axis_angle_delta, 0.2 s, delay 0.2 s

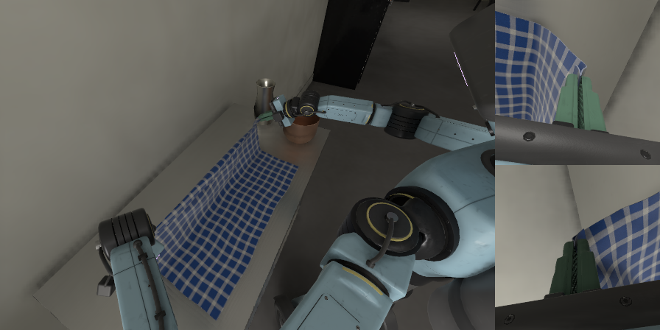R 642 200 208, 59 59 -55, -39 -38 -84, 3. L 219 673 213, 36 24 -90, 63 65 42, 3. Camera -74 482 743, 65 -20 -73, -30 -96 -1

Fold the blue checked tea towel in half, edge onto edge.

right position: -0.1 0.0 -0.1; gripper: 0.0
left position: -0.1 -0.1 -0.1; gripper: 0.4
